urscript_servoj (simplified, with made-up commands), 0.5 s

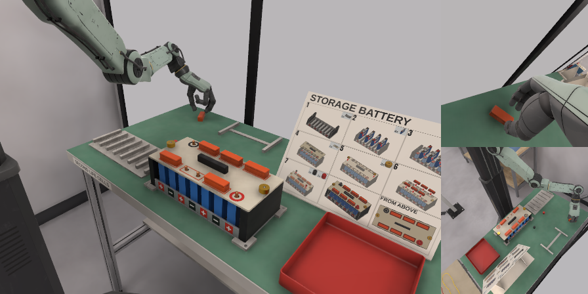R joints -22 38 53 -37 -88 85, 732 136 917, 0 0 -100, 47 -88 0, 35, tips 19 29 149, 31 83 150, 8 83 150, -13 48 80. Torso joints 758. Base. Camera -206 -645 1414, 71 51 -49, 59 -81 2
servoj([-0.3885, 0.6689, 0.9201, -0.6466, -1.5275, 1.4827])
rq_move(178)
set_thumb([0.019, 0.029, 0.149])
set_index([0.031, 0.083, 0.150])
set_middle([0.008, 0.083, 0.150])
set_ring([-0.013, 0.048, 0.080])
set_torso([0.758])
set_base([0.000, 0.000, 0.0000])

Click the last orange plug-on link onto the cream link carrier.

servoj([-0.3861, 0.6632, 0.9194, -0.6439, -1.5155, 1.4860])
